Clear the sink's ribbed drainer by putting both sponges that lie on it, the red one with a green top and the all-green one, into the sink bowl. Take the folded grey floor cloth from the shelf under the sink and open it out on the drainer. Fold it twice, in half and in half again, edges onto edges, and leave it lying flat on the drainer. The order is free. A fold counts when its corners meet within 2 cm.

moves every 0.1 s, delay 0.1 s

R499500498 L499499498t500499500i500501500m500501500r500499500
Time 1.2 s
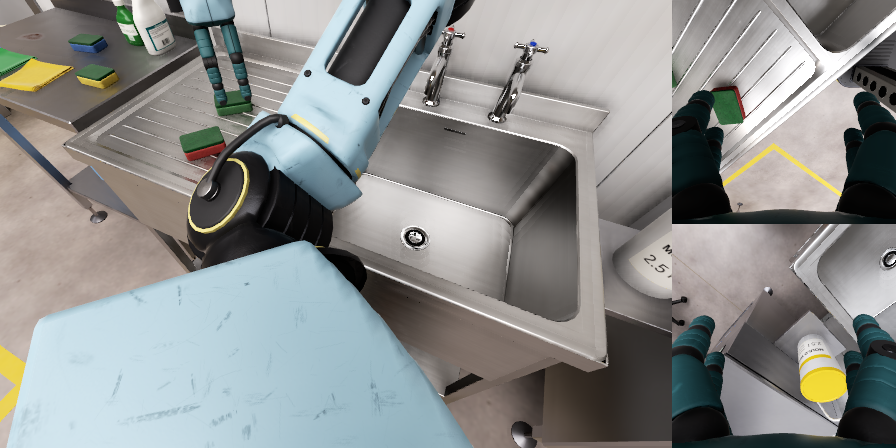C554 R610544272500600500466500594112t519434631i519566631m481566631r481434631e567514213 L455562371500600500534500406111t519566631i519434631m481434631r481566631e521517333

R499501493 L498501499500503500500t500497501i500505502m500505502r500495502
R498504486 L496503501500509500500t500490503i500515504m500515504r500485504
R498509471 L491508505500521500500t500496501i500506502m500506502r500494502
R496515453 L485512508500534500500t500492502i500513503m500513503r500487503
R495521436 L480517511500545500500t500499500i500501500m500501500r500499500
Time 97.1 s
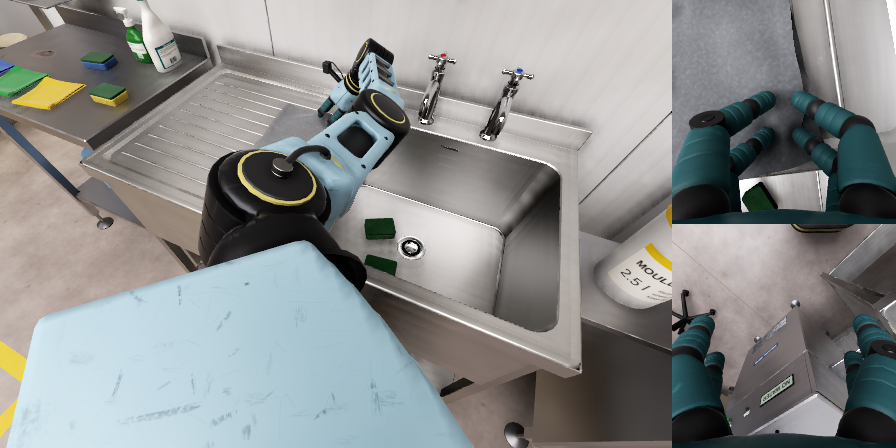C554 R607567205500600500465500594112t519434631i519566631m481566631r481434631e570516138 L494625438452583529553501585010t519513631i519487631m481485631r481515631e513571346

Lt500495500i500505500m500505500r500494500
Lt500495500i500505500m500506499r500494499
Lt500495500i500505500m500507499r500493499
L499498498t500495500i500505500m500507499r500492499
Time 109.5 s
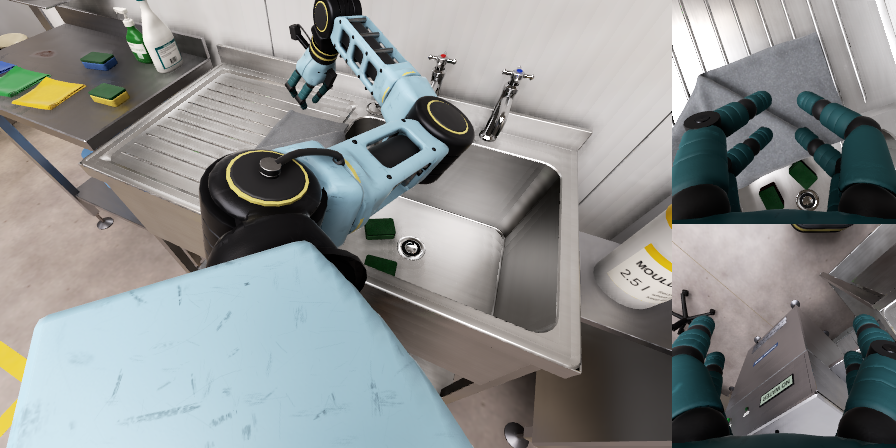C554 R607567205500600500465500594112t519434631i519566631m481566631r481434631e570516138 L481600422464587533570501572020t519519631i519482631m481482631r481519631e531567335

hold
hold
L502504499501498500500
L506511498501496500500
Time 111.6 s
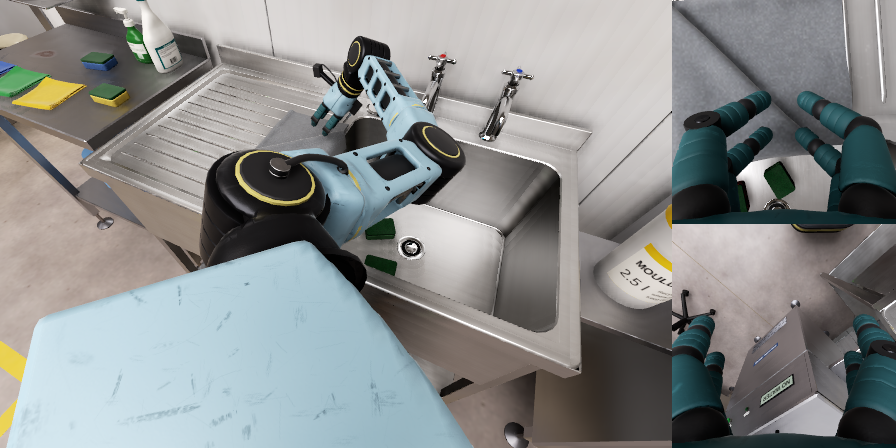C554 R607567205500600500465500594112t519434631i519566631m481566631r481434631e570516138 L492619420456586525549500587021t519519631i519482631m481482631r481519631e531575332

L499507497
L499507497
L499507497
L500507497e499507497
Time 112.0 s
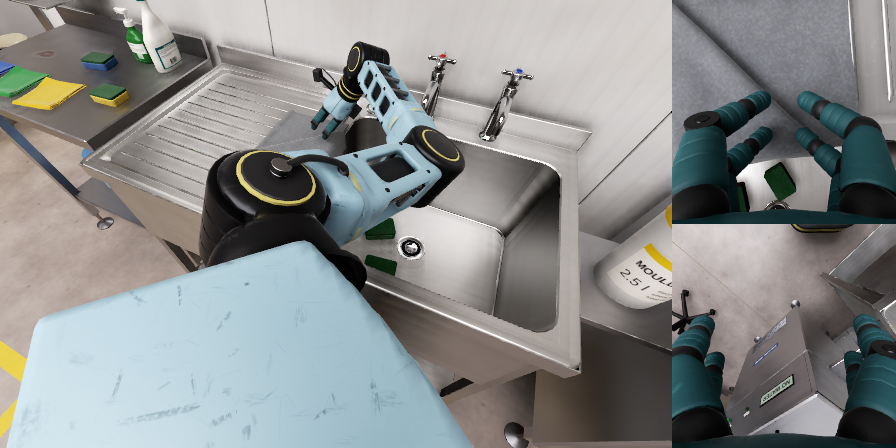C554 R607567205500600500465500594112t519434631i519566631m481566631r481434631e570516138 L491622420456586525549500587021t519519631i519482631m481482631r481519631e531576331

L500507498
L500507498
L499507499
L499507499
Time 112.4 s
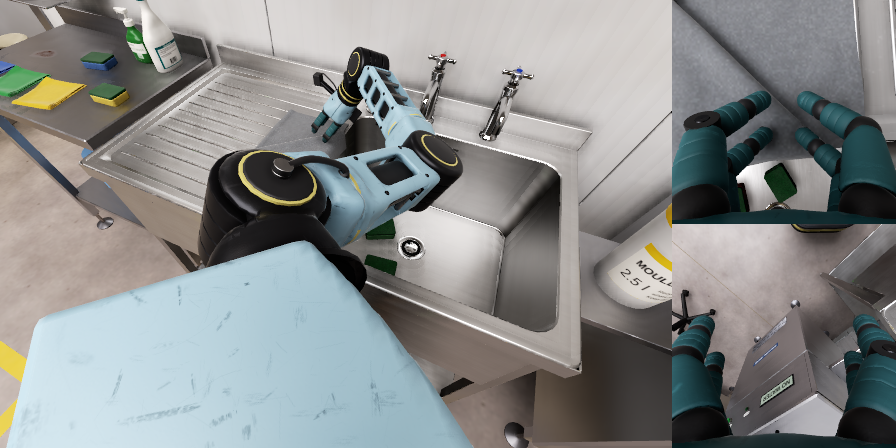C554 R607567205500600500465500594112t519434631i519566631m481566631r481434631e570516138 L492624419456586525549500587021t519519631i519482631m481482631r481519631e530577330

L499507499
L499507499
L499508499
L499499499m500499500
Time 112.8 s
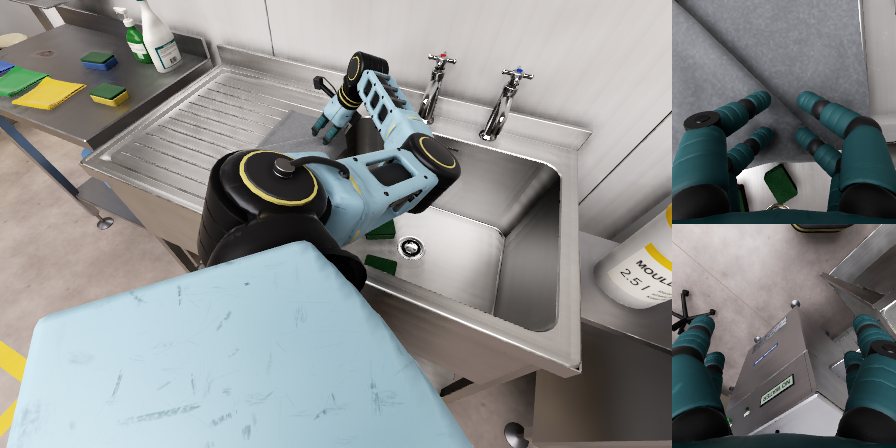C553 R606566206500600500466500594112t519434631i519566631m481566631r481434631e569516139 L492625420456586525549500587021t519519631i519482631m481482631r481519631e530578331

Lr500500501
hold
Lm500498501
hold
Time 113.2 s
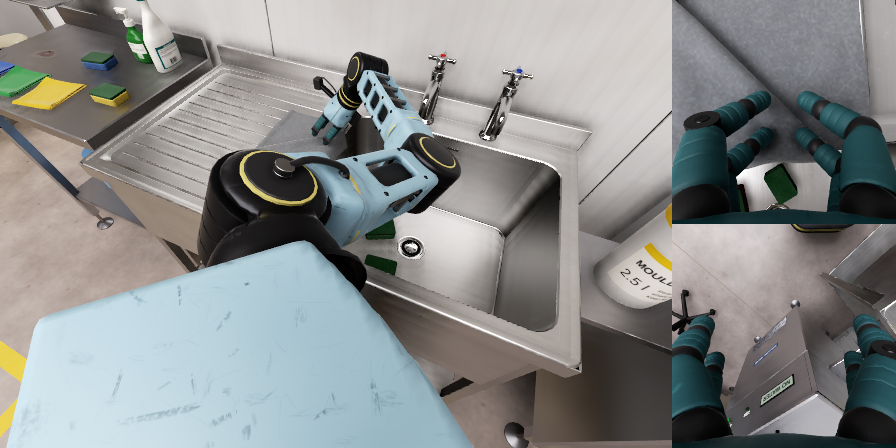C553 R606566206500600500466500594112t519434631i519566631m481566631r481434631e570516139 L492625421456586525549500587021t519519631i519482631m481482631r481518631e530577332

hold
L499499499
Lt500495500i500505500m500504500r500494500
Lm500505500
L499499500t500495500i500505500m500505500r500494500
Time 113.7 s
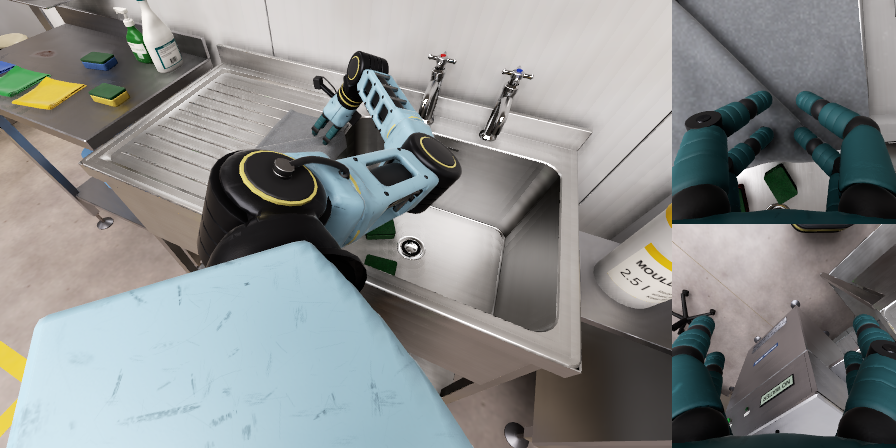C553 R606566206500600500466500594112t519434631i519566631m481566631r481434631e569516139 L492625420456586525549500587014t519515631i519485631m481484631r481515632e530577331

Lt500495500i500505500m500505500r500494500
Lt500495500i500505500m500506500r500493500
Lt500495500i500505500m500506500r500493499
Lt500495500i500505500m500507499r500492499
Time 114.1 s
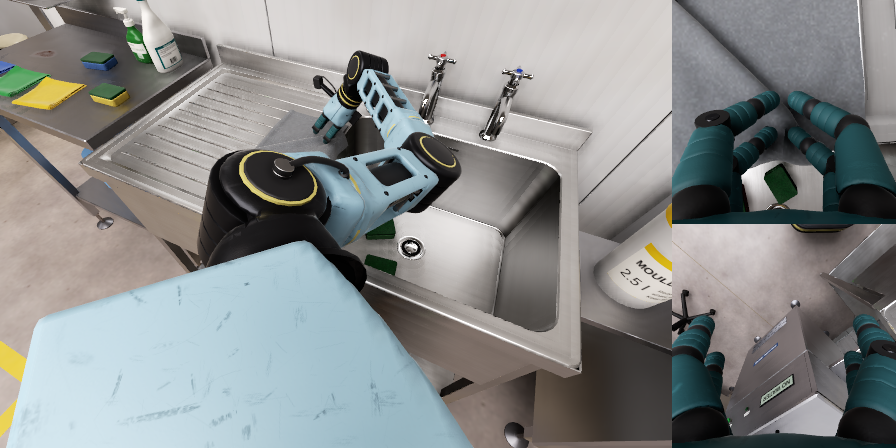C553 R606566206500600500466500594112t519434631i519566631m481566631r481434631e569516139 L492624421456586525549500587003t519509631i519490631m481487632r481510632e530577332

Lt500495500i500505500m500508499r500492499
L499498499t500495500i500505500m500508499r500492499
L500492499t500494500i500506500m500503499r500497499
L500484499t500494499i500507499m500503498r500497498
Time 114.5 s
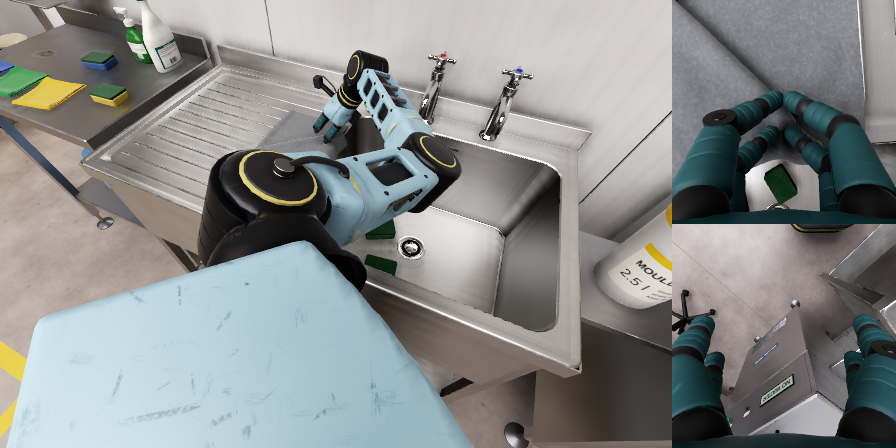C553 R606566206500600500466500594112t519434631i519566631m481566631r481434631e569516139 L492624420456586525549500587000t519505632i519492633m481488633r481508633e530577331

L500477499t500495498i500507497m500510496r500490496
L500475499t500491495i500514493m500517493r500483493
L500480499t500487492i500521488m500523489r500478489
Lt500485492i500523487m500526488r500475487
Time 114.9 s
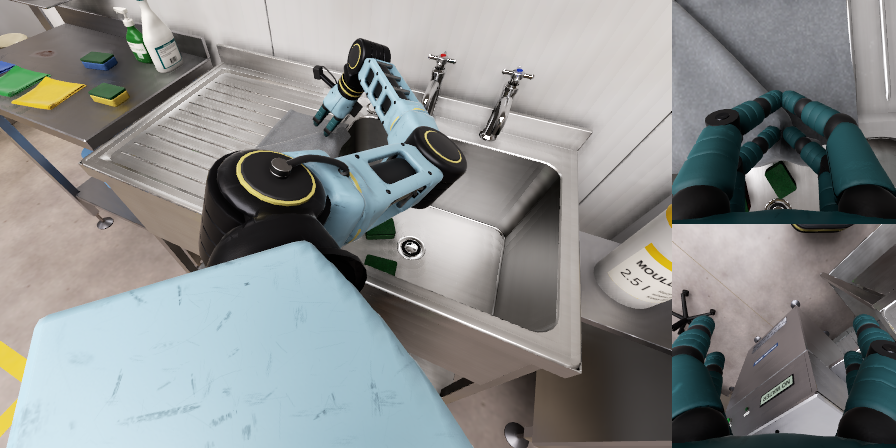C554 R607567205500600500465500594112t519434631i519566631m481566631r481434631e570516138 L492618419456586525549500587000t519504632i519493632m481489633r481507633e531575331

Lm500526487
hold
hold
hold
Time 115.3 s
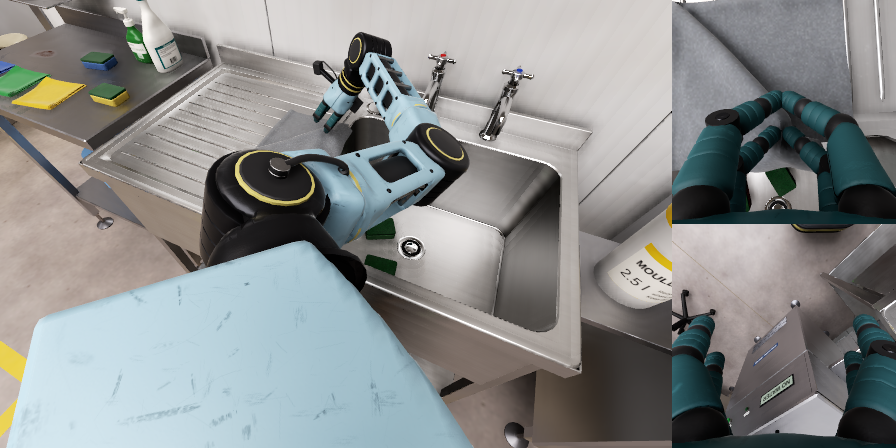C554 R607567205500600500465500594112t519434631i519566631m481566631r481434631e570516138 L492617419456586525549500587000t519504631i519494632m481490633r481507633e532574331

hold
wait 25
L495496497500501499500
L490491495500502498500
L481483490500503497500
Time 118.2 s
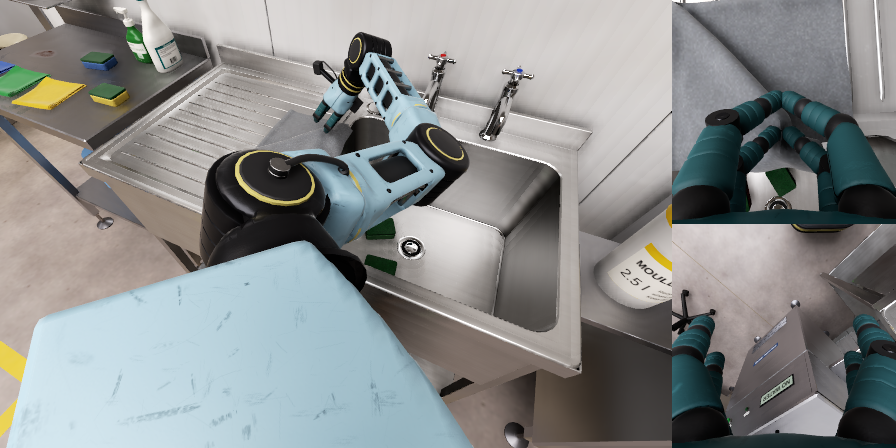C554 R607567205500600500465500594112t519434631i519566631m481566631r481434631e570516138 L491616419456586525549500587000t519504631i519494632m481490633r481507633e532574331

L472475486500505496500
L463470481500507496500
L456468477500509495500
L449468474500510494500
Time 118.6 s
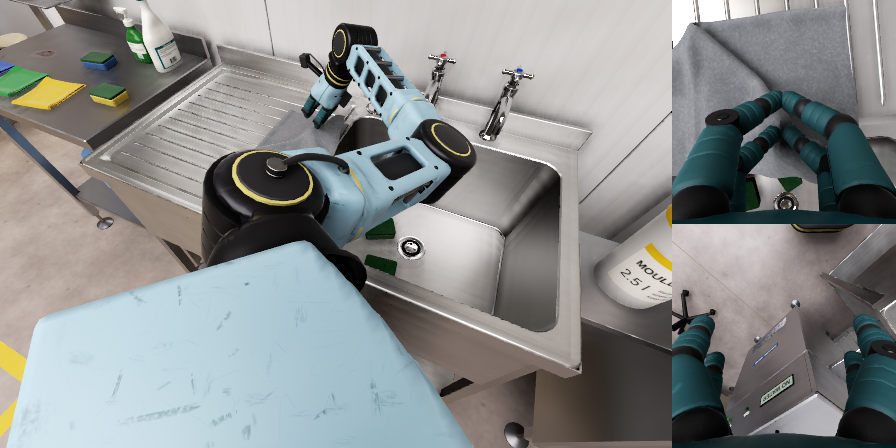C554 R607567205500600500465500594112t519434631i519566631m481566631r481434631e570516138 L483609415462588528554497584000t519504631i519494632m481490633r481507633e534570330

L445469472499512493500
L441473470499513492500
L440478469499513492500e482482524
L440487469500513492500e475485527
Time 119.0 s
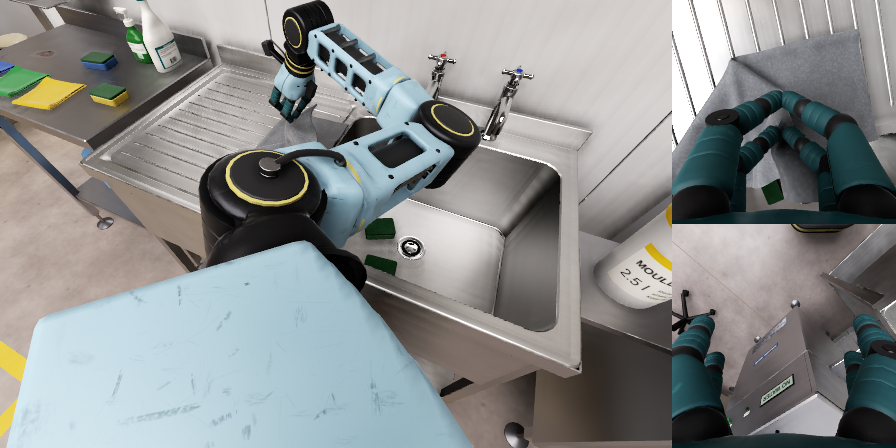C553 R606566206500600500466500594112t519434631i519566631m481566631r481434631e569516139 L467599408473591532565493576000t519504631i519494632m481490633r481507633e531564336

L442495470500514492500e469488529
L445505472500514491500
L448514473500514491500
L450520474500513492500
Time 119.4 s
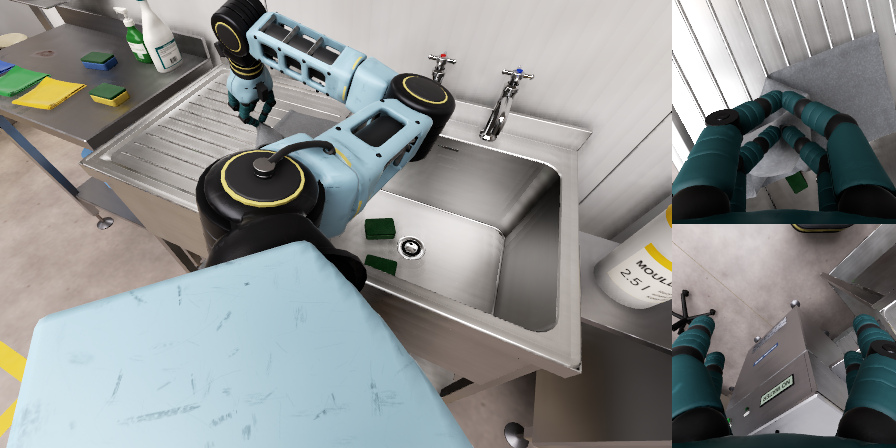C553 R606566206500600500466500594112t519434631i519566631m481566631r481434631e570516139 L449598399487593534574486566000t519504631i519494632m481490633r481507633e521560346

L452524475500513492500
L454525476500512493500
L457524478500511493500
L465519482500509494500
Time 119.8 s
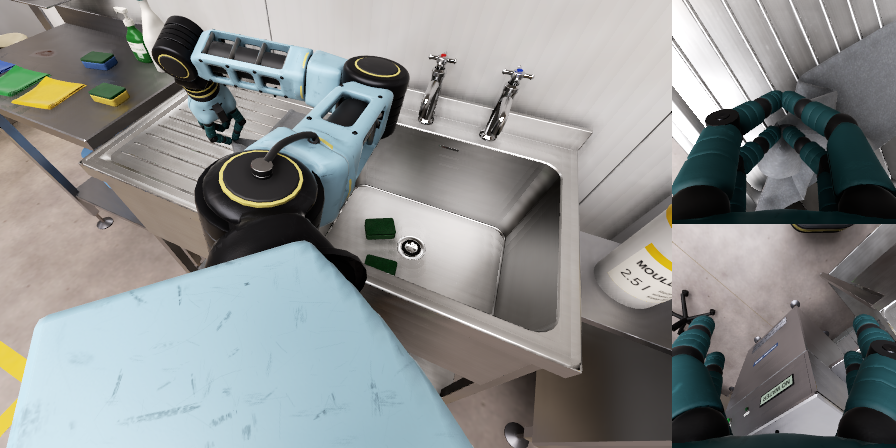C553 R607566206500600500466500594112t519434631i519566631m481566631r481434631e570516139 L435606392500594535581479555000t519504631i519494632m481490633r481507633e506558353

L475513487500507496500
L486507492
L493502495
hold
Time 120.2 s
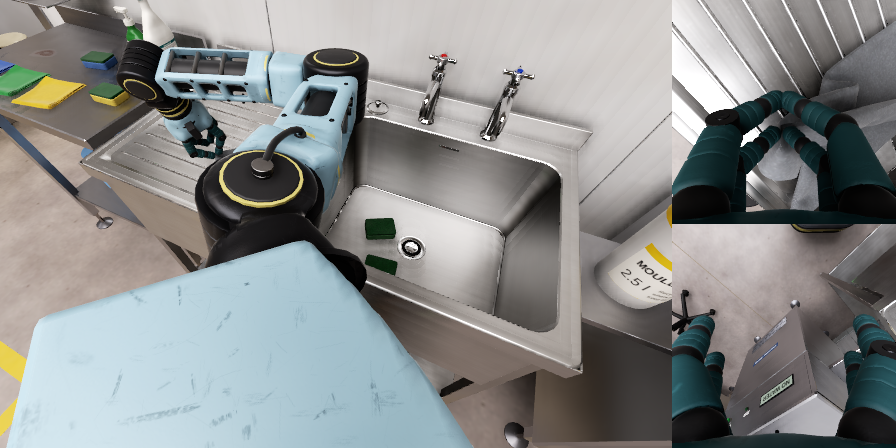C554 R608570206500600500466500594112t519434631i519566631m481566631r481434631e571519139 L430614388507593535584475548000t519504631i519494632m481490633r481507633e501562355

hold
hold
hold
hold
hold
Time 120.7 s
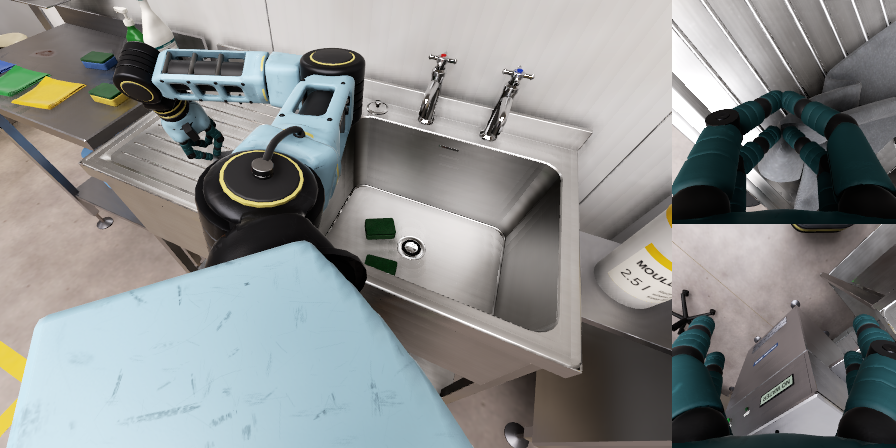C554 R608570206500600500466500594112t519434631i519566631m481566631r481434631e571519139 L429614388507593535584476548000t519504631i519494632m481490633r481507633e500562356

hold
hold
hold
L497503498
L494507497
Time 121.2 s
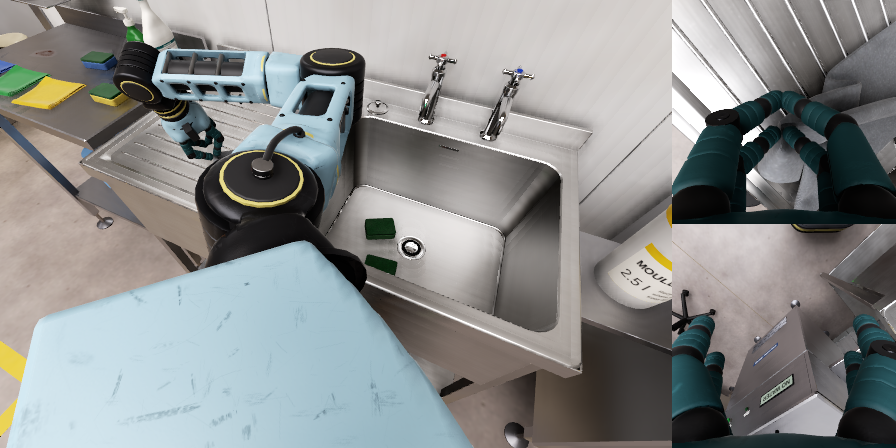C554 R608570206500600500466500594112t519434631i519566631m481566631r481434631e571519139 L429614388507594535584476548000t519504631i519494632m481490633r481507633e500562356

L490515495
L485522494
L483528493
L482529492
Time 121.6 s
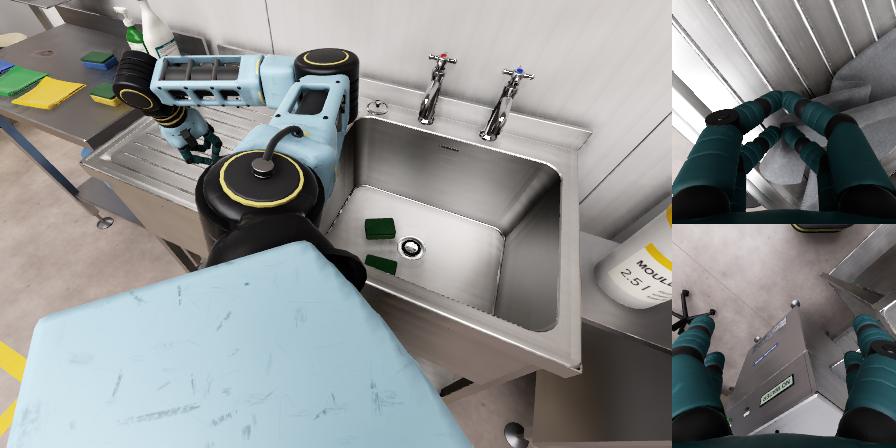C553 R607566206500600500466500594112t519434631i519566631m481566631r481434631e570516139 L424615387507593535584476549000t519504631i519494632m481490633r481507633e494558356

L485525493
L489520494
L493514495
L495510497
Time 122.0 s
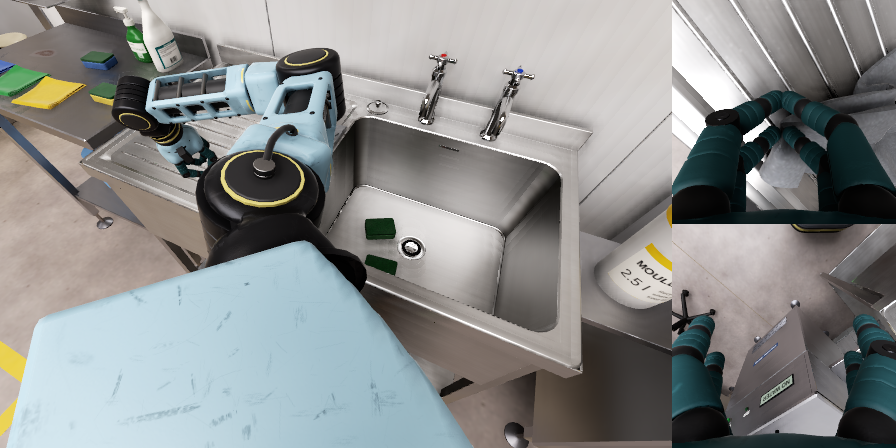C554 R608570206500600500466500594112t519434631i519566631m481566631r481434631e571519139 L422627385507593535584475548000t519504631i519494632m481490633r481507633e492562357

hold
hold
hold
hold
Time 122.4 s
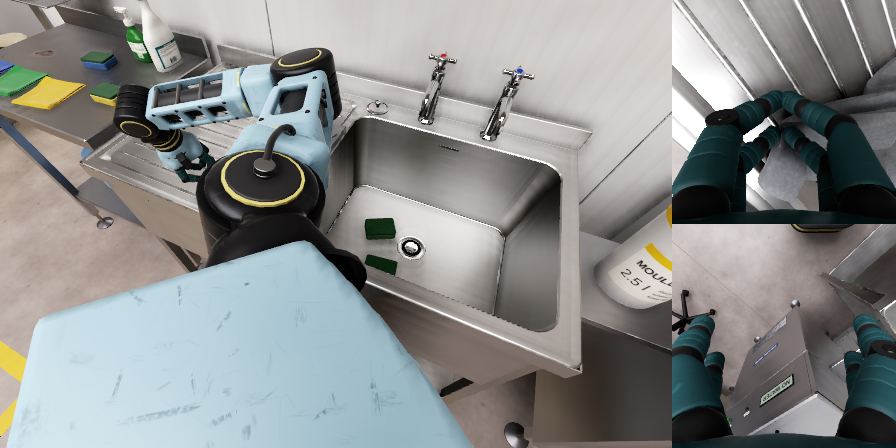C554 R608570206500600500466500594112t519434631i519566631m481566631r481434631e571519139 L421629385507593535584476548000t519504631i519494632m481490633r481507633e491562357

hold
hold
L500499498
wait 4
Lt500492495i500516491m500519490r500482490
Lt500506499i500499497m500502496r500500496
